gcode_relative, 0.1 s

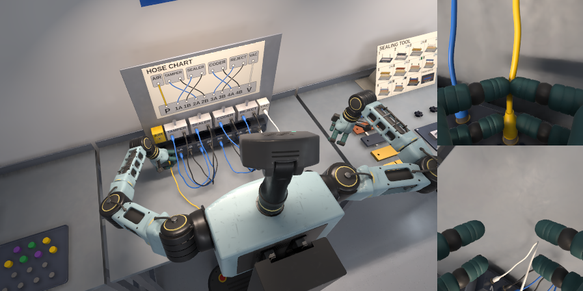R 331 -459 221, 9 11 -99, -76 65 0, 40, tips 19 -28 112, 19 28 113, -19 28 112, -19 -28 112. L 549 212 60, 2 -42 -91, 3 91 -42, 0, tips 19 7 108, 19 -7 108, -19 -12 107, -19 12 108. Base. Camera -186 193 1115, 58 -17 -80, -33 -94 -4

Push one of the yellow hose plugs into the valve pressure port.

T1 G91 G1 X0.0 Y0.0 Z0.0 A0.0 B0.0 C0.0 S39.5
T2 G91 G1 X0.0 Y0.0 Z0.0 A0.0 B0.0 C0.0 S21.8
T2 M100 (thumb) 0.0 3.9 0.8
T2 M100 (index) 0.0 -4.7 1.3
T2 M100 (middle) 0.0 -3.8 1.5
T2 M100 (ring) 0.0 3.9 1.6
